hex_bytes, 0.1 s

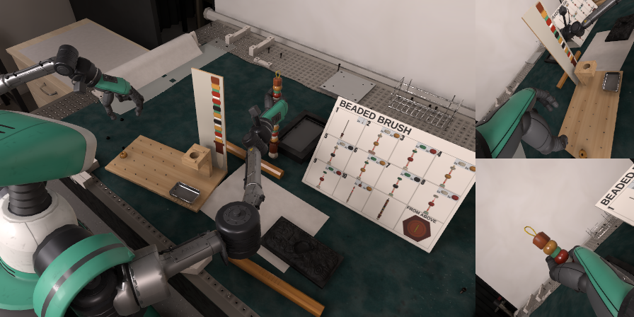R 95 671 950, -25 -2 97, 96 -15 24, 0, tips 44 80 89, 20 39 67, 5 39 66, -10 34 62, -27 89 109. L -345 672 843, 0 100 0, -93 0 -36, 56, tips 15 -11 124, 24 -82 125, 6 -82 125, -10 -40 66, -22 -39 59. Base. Camera 1706, 0 72 70, 100 1 0

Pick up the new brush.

800800800800800800FFF8238057F78008008008008008008008008008008008008008008008008008006BF800800800800800800800800800800800800800800800800800800
